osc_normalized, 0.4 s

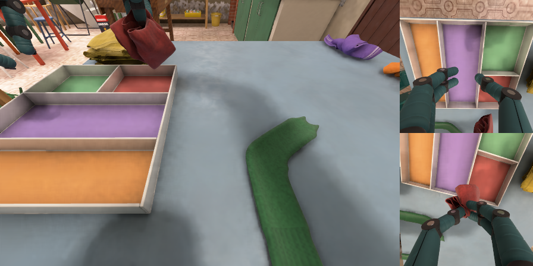R 463 91 173, 0 0 -100, 95 31 0, 0, tips 0 -8 144, 12 8 146, -12 10 146. L 410 273 138, 1 0 -100, 100 -3 1, 30, tips 0 24 146, 12 -23 147, -12 -22 147. Base. Head 0 49. Camera 187 1 213, 66 0 -75, 0 -100 0

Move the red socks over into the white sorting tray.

[0.000, 0.000, 0.000, 0.000, 0.000, 0.000, 1.00, 0.000, 0.000, 0.000, 0.000, 0.000, 0.000, 0.000, 0.000, 0.000, 0.000, 0.000, 0.000, 0.000, 0.000, 0.000, 0.52, 0.000, 0.000, 0.000, 0.000, 0.000, 0.000, 0.000, 0.000, 0.000, 0.061, 0.152, -0.003, 0.000, 0.000]
